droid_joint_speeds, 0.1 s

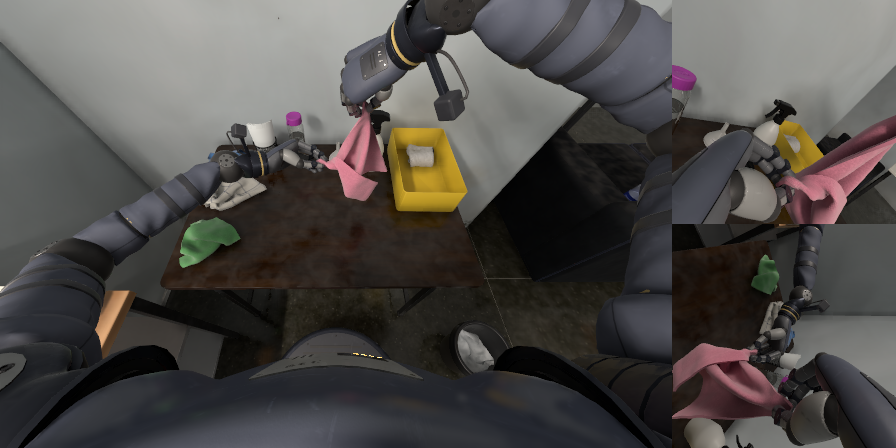R joints 101 37 -78 109 83 -69 -34, 543 -60 1058, 63 -16 -76, -4 97 -24, 0, tips 17 43 122, 21 58 125, 4 54 124, -12 52 122, -28 54 110. L joints 48 44 -59 93 121 -27 17, 565 40 897, -22 -93 -28, -97 23 0, 0, tips 14 -42 122, 22 -57 125, 4 -56 124, -13 -52 122, -28 -54 109. Torso joints 603. Base. Head 0 57. Camera 120 0 1301, 54 0 -84, 0 -100 0

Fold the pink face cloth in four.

[0.01, 0.01, 0.02, -0.01, 0.03, 0.01, -0.05, 1.00, 0.000, 0.000, 0.000, 0.000, 0.000, 0.000, 0.000, 0.000, 0.000, 0.000, 0.000, 0.000, 0.000, 0.000, 0.000, 0.07, 0.02, -0.11, -0.03, 0.22, 0.03, -0.14, 1.00, 0.000, 0.000, 0.000, 0.000, 0.000, 0.000, 0.000, 0.000, 0.000, 0.000, 0.000, 0.000, 0.000, 0.000, 0.000, -0.004, 0.000, 0.000, 0.00, 0.00, 0.00]
